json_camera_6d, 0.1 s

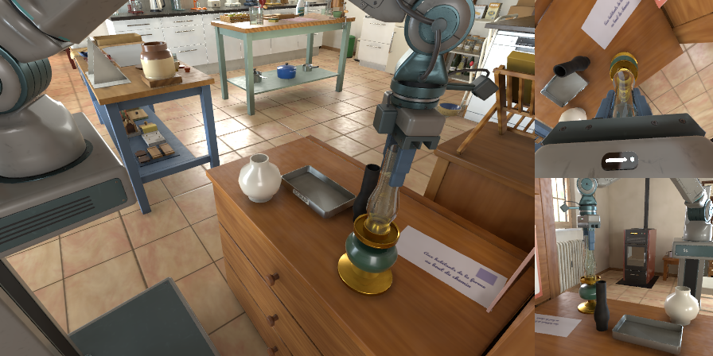R 209 -10 479, 1 82 57, -2 57 -82, 33. Camera 533, -1 -82 -57
{"arm": {"position": [0.209, -0.010, 0.479], "rotation": [1.000, 0.004, -0.017, -0.016, 0.571, -0.821], "gripper": 0.033}}

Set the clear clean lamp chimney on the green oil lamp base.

{"arm": {"position": [0.210, -0.006, 0.482], "rotation": [1.000, 0.003, -0.017, -0.016, 0.572, -0.820], "gripper": 0.027}}
